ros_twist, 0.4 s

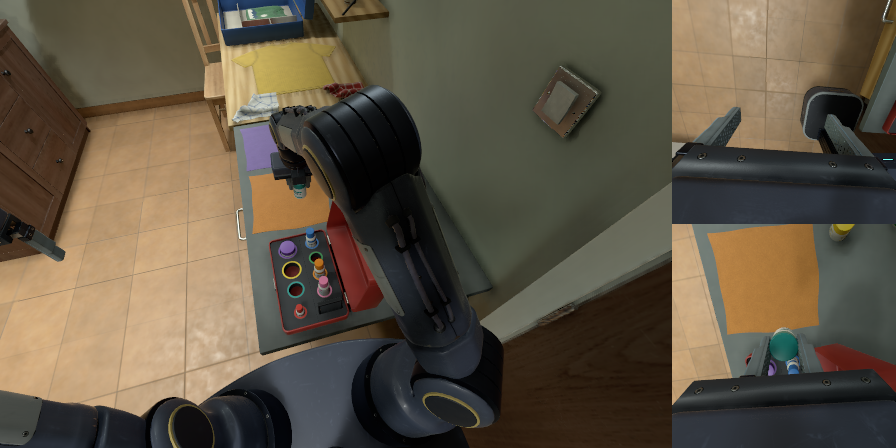R 570 -61 969, 26 -1 -97, -8 -100 -1, 32. L 419 460 1073, 0 0 -100, 0 -100 0, 110. Base. Head -15 55. Camera 43 -17 1532, 55 -15 -82, -26 -97 0

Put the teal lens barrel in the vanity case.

right_twist: {linear: {x: -0.169, y: 0.086, z: 0.003}, angular: {x: 0.00, y: 0.00, z: 0.00}}
right_gripper: {position: 0.022}
left_twist: {linear: {x: 0.000, y: 0.000, z: 0.000}, angular: {x: 0.00, y: 0.00, z: 0.00}}
left_gripper: {position: 0.110}
cmd_vel: {linear: {x: 0.000, y: 0.000}, angular: {z: 0.000}}
head: {pan: 0.00, tilt: 0.00}
